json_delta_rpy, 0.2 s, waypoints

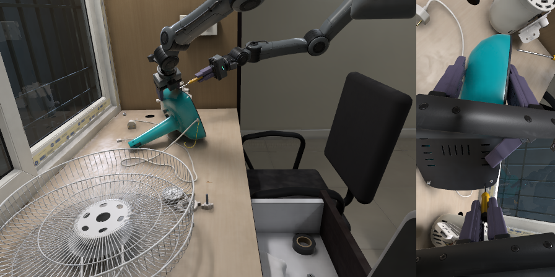R 647 164 201, 53 77 -34, 8 36 93, 12. L 691 327 166, 43 -49 -76, -48 -84 26, 60. Base. Camera -49 1216 461, 49 -78 -40, -85 -52 -3

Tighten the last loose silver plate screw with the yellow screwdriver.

{"right": {"position": {"x": -5.6, "y": -7.0, "z": -9.5}, "rotation": {"roll": -15.3, "pitch": -17.7, "yaw": 11.2}, "grip": 0.00}, "left": {"position": {"x": -4.8, "y": -5.2, "z": -9.0}, "rotation": {"roll": -1.7, "pitch": 1.6, "yaw": -0.8}, "grip": 0.25}, "base": {"forward": 0.1, "left": 0.0, "turn_left": 0.0}}
